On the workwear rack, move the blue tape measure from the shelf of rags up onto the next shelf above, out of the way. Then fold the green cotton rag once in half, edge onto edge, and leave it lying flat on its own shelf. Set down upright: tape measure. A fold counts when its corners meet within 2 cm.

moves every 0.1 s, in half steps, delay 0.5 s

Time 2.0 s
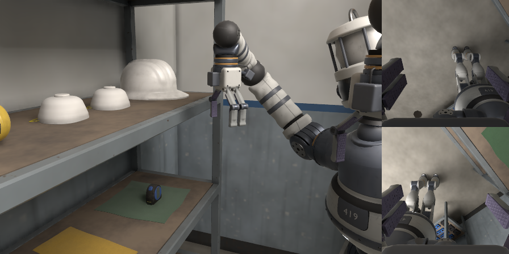C513 R522541456500600500460500592120e550511512 L567539356500600500460500592120e625511337

hold
R496510506499504503500
R488526516501512506500
R477548532501524513500e494526542
R469566544500534520500e492542556
R463580554500542524500e485562566
R459590560500546524500e478578564
R455594561501548526500e479584562
R456596563501550528500e490576557
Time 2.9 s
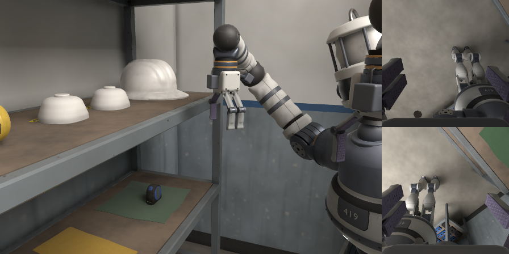C513 R521544458497600500465499594120e550512514 L567539356500600500460500592120e625511337

R456594563501548528500
R454592564501546528500
R451594568503540527500
R449590568505536526500
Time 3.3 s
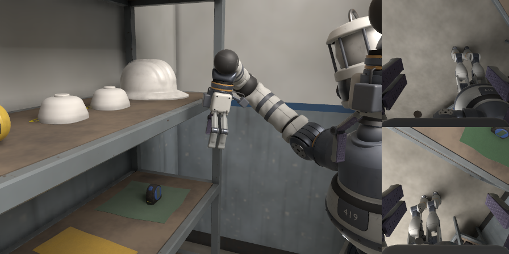C513 R513560469482598503494496600120e547523525 L567539356500600500460500592120e625511337

R449588568507530525500
R446586570509526525500
R445582573511520524500
R441580574513514525500
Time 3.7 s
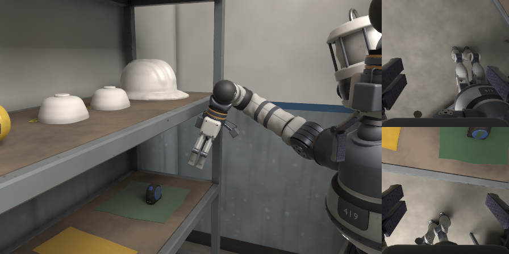C513 R504579481466593512527497596120e546536536 L567539356500600500460500592120e625511337

R444574571513510525500
R448568565513510520500
R458554554510508517500
R469538538507506512500
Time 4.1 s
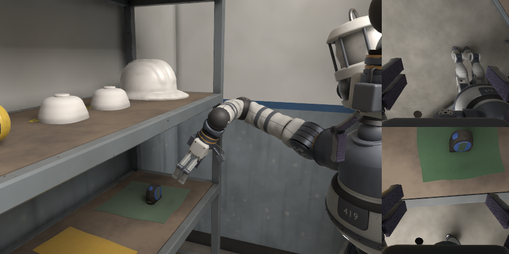C513 R494596495455586524546499589120e548547542 L567539356500600500460500592120e625511337

R484522523505502507500
R491508510503500503500
hold
hold
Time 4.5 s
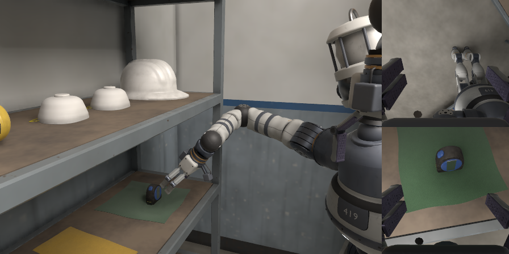C513 R483610508446577534553500585120e550554545 L567539356500600500460500592120e625511337

R499502503
R489510509500494500500
R477518521500490500500
R462528532500486500500
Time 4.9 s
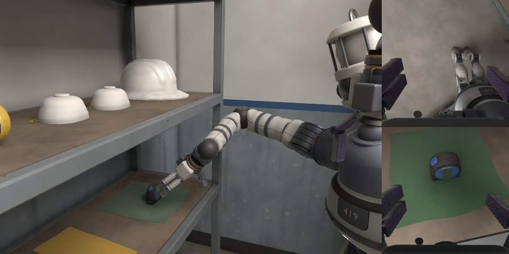C513 R480614512443573537554500584120e550556545 L567539356500600500460500592120e625511337

R453532538500484500500
R451534537500484500500
R451530533
R450526526499494503500
R450524524
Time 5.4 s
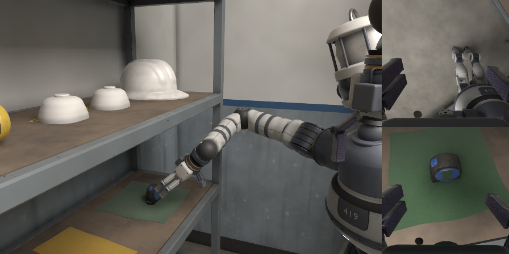C513 R478615513442573535552500586120e551557546 L567539356500600500460500592120e625511337

R459522520
R467516515
R482508508500500500500
hold
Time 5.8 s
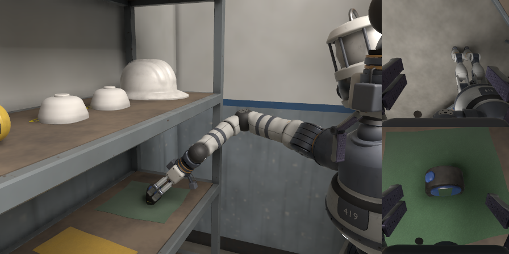C513 R469622520439573530544499590120e551559546 L567539356500600500460500592120e625511337

hold
R499500498500500500460
R499500498500500500460
R500500500500500500460
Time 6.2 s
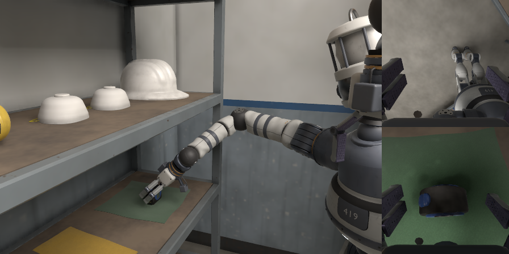C513 R460626524438573529543500590120e547558543 L567539356500600500460500592120e625511337

Re503506503
R500500500500500500460
R500500500500500500460
R500500500500500500460
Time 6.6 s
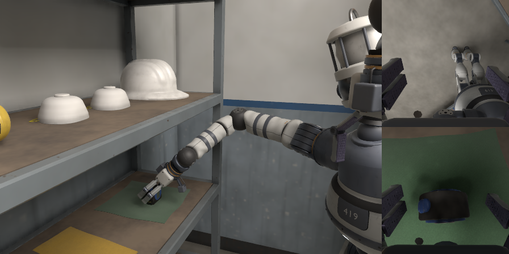C513 R459627525438573529543500590120e546558542 L567539356500600500460500592120e625511337

R500500500500500500460
R500500500500500500460
R500500500500500500460
R500500500500500500490
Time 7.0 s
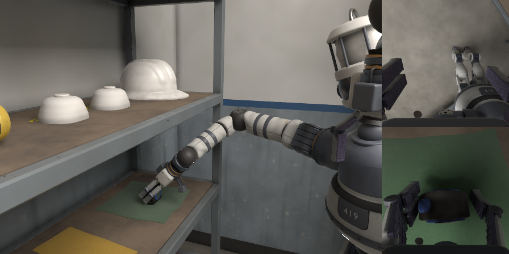C513 R459627525438573529543500590080e547558543 L567539356500600500461500592120e625511337

R500500500500500500490
R500500500500500500490
hold
hold
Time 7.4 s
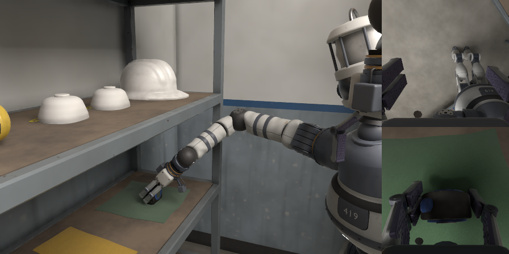C513 R459627525438573529543500590072e546558543 L567539356500600500460500592120e625511337

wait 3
R504480500
R509460496
R519438483500496500500
R531430467501490497500
R548432446500482496500
R562436429499474494500
R569442419499470492500
R571442414499470492500
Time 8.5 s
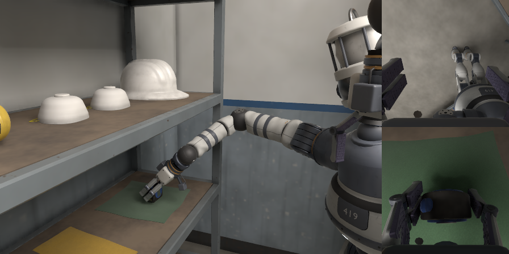C513 R460623525438573529543500590071e548558544 L567539356500600500460500592120e625511337

R571442414500470491500
R574442415500468491500
R572442416499468492500
R574442415499468492500e486480493
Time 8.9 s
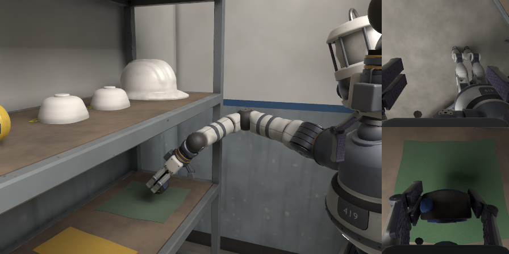C513 R469611515437575522533499595071e554559548 L567539356500600500460500592120e625511337

R572444416500470489500e478474486
R574442415500468489500
R570438416499468492500
R567430420498470495500e475454474
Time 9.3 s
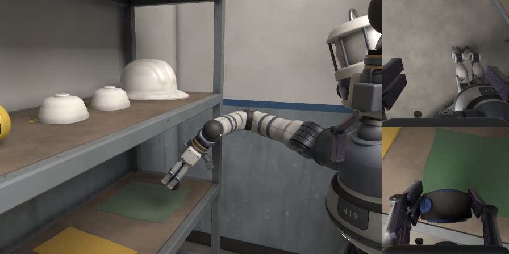C513 R483600499438578510513498599071e556559550 L567539356500600500461500592120e625511337

R559418426498472496500e473452468
R546408436497474499500e475456469
R528396450495478504500
R514384463495482509500
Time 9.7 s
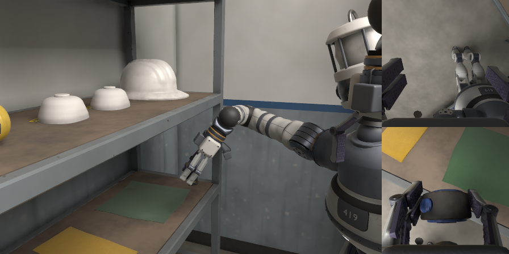C513 R496590485441581499495498600071e553555547 L567539356500600500460500592120e625511337

R504378474494486511500e490460472
R499376478495490513500
R495378483495490513500
R495376483496490515500
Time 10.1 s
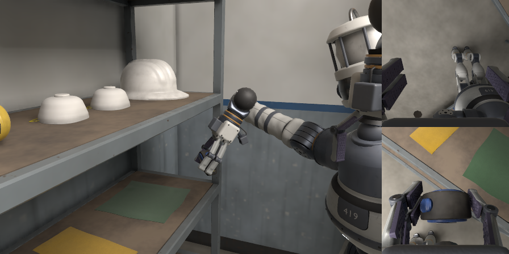C513 R509574469445583486474499596071e549545542 L567539356500600500460500592120e625511337

R495376483493490514500
R491378484493492514500
R473386494495498513500e500460465
R454402509497506512500
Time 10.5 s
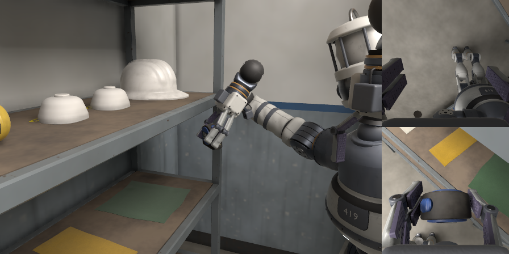C513 R511551464443579477464501593071e547537536 L567539356500600500460500592120e625511337

R425436529499514507500
R404472545501524502500
R389500556501528497500
R388510558501530497500
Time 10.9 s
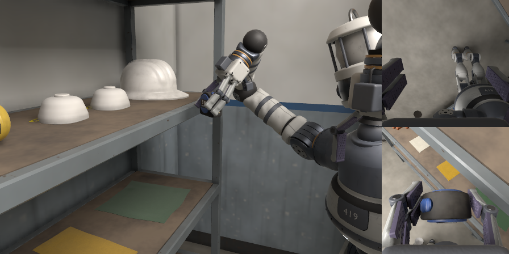C513 R509527460438573470458501591071e548527530 L567539356500600500460500592120e625511337

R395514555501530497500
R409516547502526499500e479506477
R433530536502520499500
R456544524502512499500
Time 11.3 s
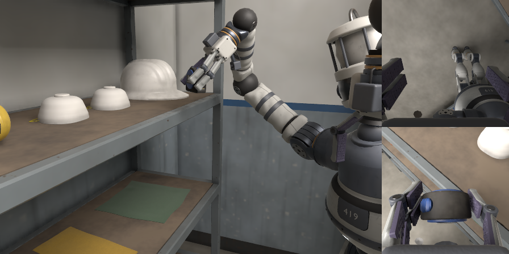C513 R497513465434570474464500593071e547521524 L567539356500600500460500592120e625511337

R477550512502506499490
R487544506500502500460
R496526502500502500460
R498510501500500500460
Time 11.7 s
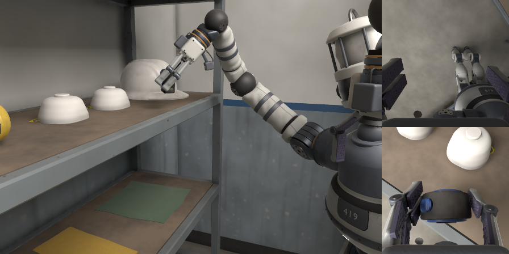C513 R479514474433572486480501598071e544521520 L567539356500600500460500592120e625511337

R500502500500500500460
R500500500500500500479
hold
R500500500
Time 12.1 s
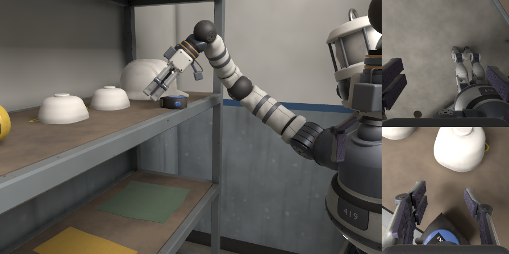C513 R471522478432573491487500599062e542526522 L567539356500600500461500592120e625511337

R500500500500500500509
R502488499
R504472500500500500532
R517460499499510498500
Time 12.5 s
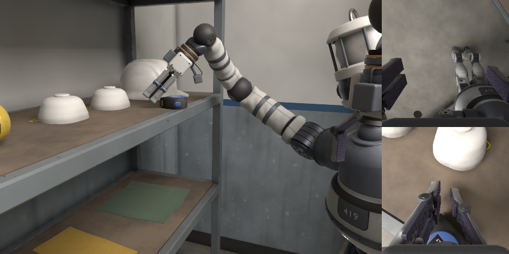C513 R470524478432573492488500599007e542526522 L567539356500600500460500592120e625511337

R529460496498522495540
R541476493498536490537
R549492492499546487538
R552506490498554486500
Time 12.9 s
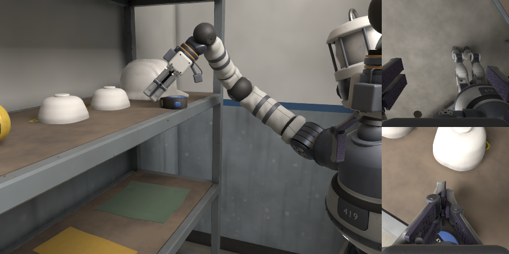C513 R470523478432573492488500599000e542526522 L567539356500600500460500592120e625511337

R554508489497556484525
R552510488495552485500e516464456
R548508490496548486517e529456461
R539506494497538488500e532460468
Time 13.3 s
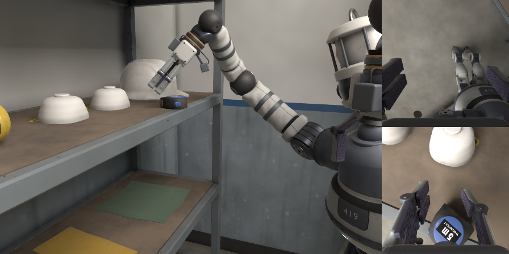C513 R476517477435576502505502600061e543520517 L567539356500600500460500592120e625511337

R529502496499528492500e525468473
R516504497499516494500e514484483
hold
R502500499
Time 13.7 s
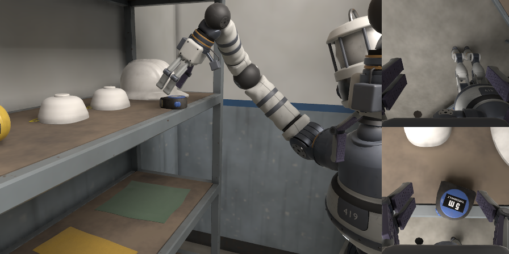C513 R486519475447582521539502592100e545514509 L567539356500600500460500592120e625511337

hold
hold
R493512505502504504500
R489526514504508505500
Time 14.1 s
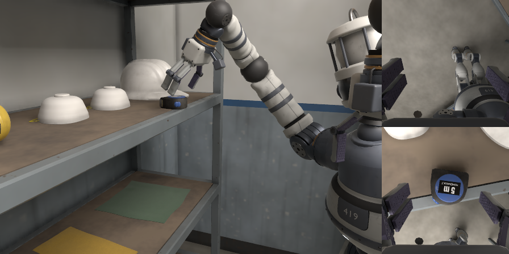C513 R491519474455584529554500584106e550507504 L567539356500600500460500592120e625511337

R485534520505512507500
R485534520506512508500
R486532517506512508500
R489526514504510505500
R493516510
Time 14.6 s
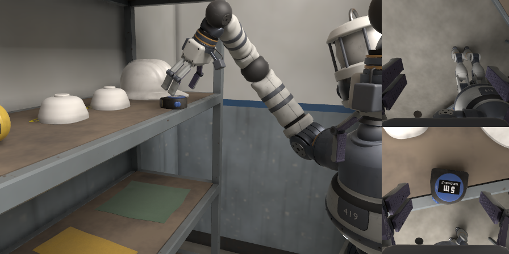C513 R491520474455584530556500583106e550507504 L567539356500600500460500592120e625511337

R497506503501502502500
hold
R502500499500500500460
R500500500500500500460
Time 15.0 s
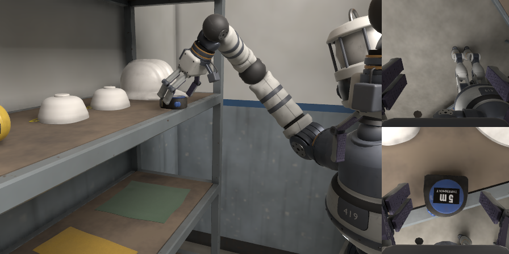C513 R488526478454581537562500578106e549509507 L567539356500600500460500592120e625511337

R500500500500500500460
hold
hold
R500500500500500500460
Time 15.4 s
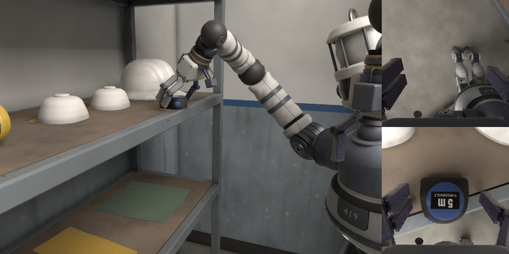C513 R488528479453579539564500577106e549510508 L567539356500600500460500592120e625511337

R500500500500500500460
R500500500500500500490
R500500500500500500490
R500500500500500500490
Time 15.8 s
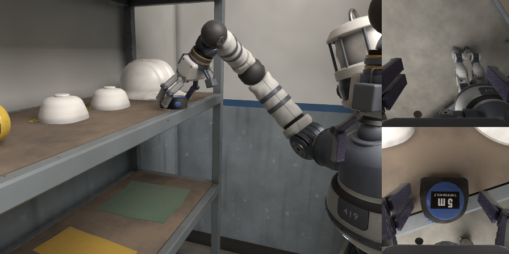C513 R488528479454580539564500577094e549510508 L567539356500600500460500592120e625511337

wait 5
R494482501
R487464499502498499500
R484454498507490497500
R485458496515480494500
R487472495520470491500
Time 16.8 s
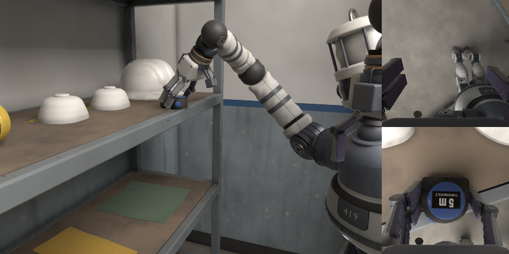C513 R488528479454580539564500577072e549510508 L567539356500600500460500592120e625511337

R489486496521468488500e495502489
R491496495523466488500
R492496497523466488500
R493496494523466488500
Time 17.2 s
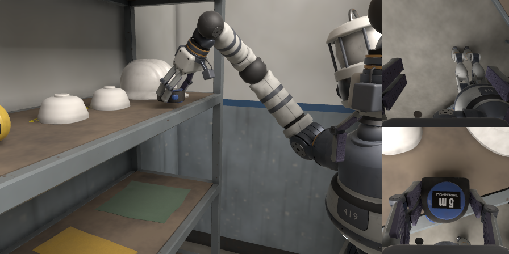C513 R485522479454580539561496579072e549508504 L567539356500600500460500592120e625511337

R493494494521466488500
R493496494521468488500
R492496497523468488500
R492496497523466488500
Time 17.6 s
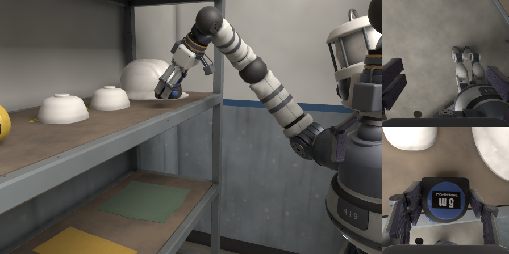C513 R483520478451578540541480589072e549508501 L567539356500600500461500592120e625511337

R491494495521466488500
R493494494521466488500
R493496494523468488500
R493496494523468488500e496504500
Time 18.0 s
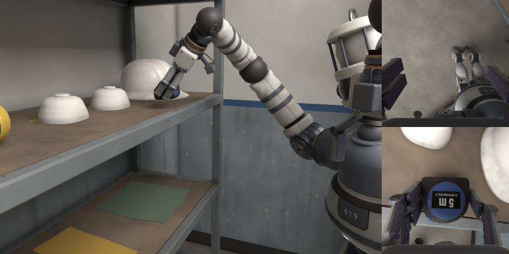C513 R482519477449576540518464591072e549508500 L567539356500600500460500592120e625511337

R491496495523466488500
R492496497523466488500
R494496496523466488500
R494494496523468488500
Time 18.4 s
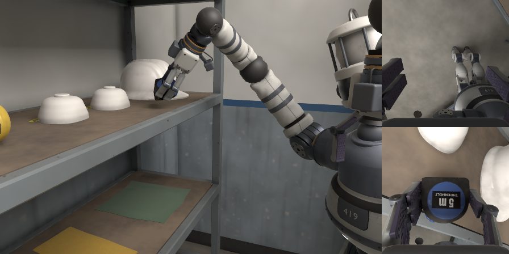C513 R480518476446574539494450586072e549507500 L567539356500600500460500592120e625511337

R493496494523468488500
R493496494524468485500
R493498494524470485500
R494498496526472484500
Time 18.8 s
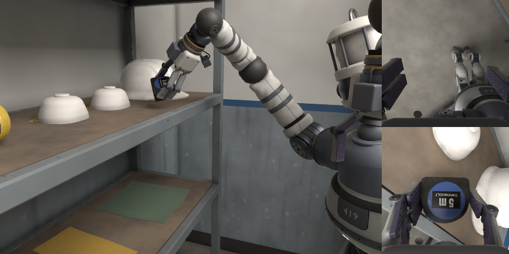C513 R478518476443573539471438573072e548508500 L567539356500600500460500592120e625511337

R494500496528474483500
R494502496528474483500
R494502496528474483500
R494502496528474483500e491506484
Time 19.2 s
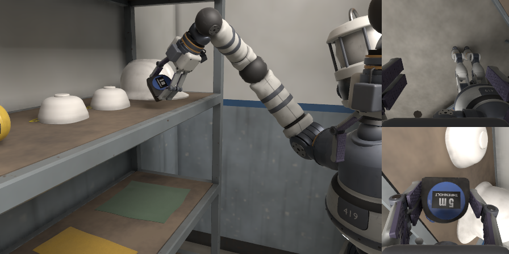C513 R477517475442572537450432554072e549508499 L567539356500600500460500592120e625511337

R494500496528474483500
R494502496529474481500
R494500496529476483500
R494502496529476483500
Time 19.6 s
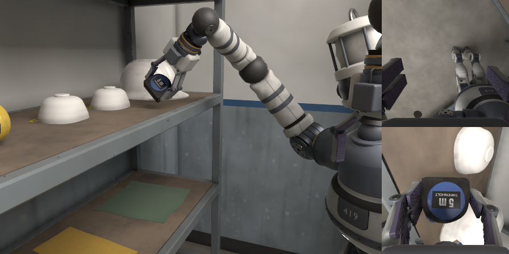C513 R475517474443572540435431531072e548507496 L567539356500600500460500592120e625511337

R494500496528474483500
R494502496527474482500
R494502496527474482500
R494502496529474483500
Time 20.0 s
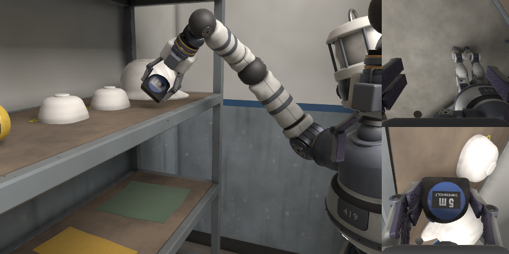C513 R474518473445571544423437505072e547508493 L567539356500600500460500592120e625511337

R494500496529474483500
R494500496528474483500
R494500496527476482500
R494502496528474483500
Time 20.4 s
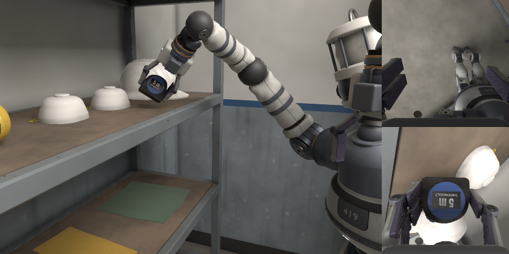C513 R473519473445569547417448480072e546509490 L567539356500600500460500592120e625511337

R494502496529474483500
R494502496529474483500e495504498
R494502496527476482500
R494508496525476482500
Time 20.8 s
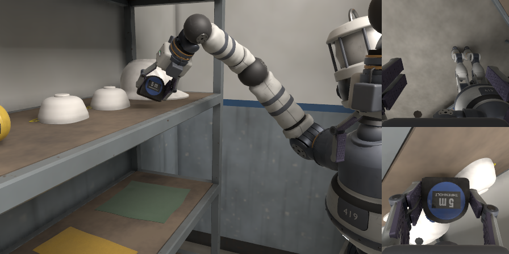C513 R471519472445566551417464457072e546509487 L567539356500600500460500592120e625511337

R494518496524478485500
R497526497516486491500
R500530500
R502522499
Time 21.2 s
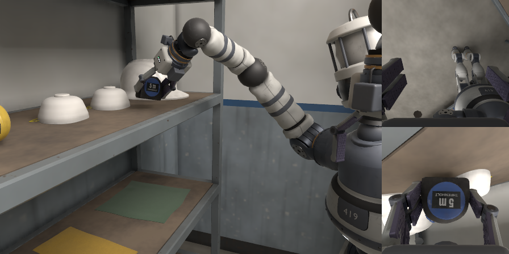C513 R470519471443563554424484437072e545509486 L567539356500600500461500592120e625511337

hold
R502500499
hold
hold
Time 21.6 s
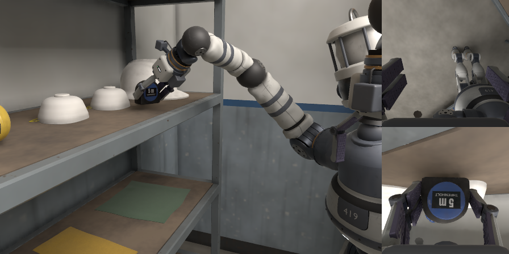C513 R469523471442560555431500428072e545510487 L567539356500600500460500592120e625511337

R500500500
R500506500
R500510500
R500512500
R500510500
R500498500
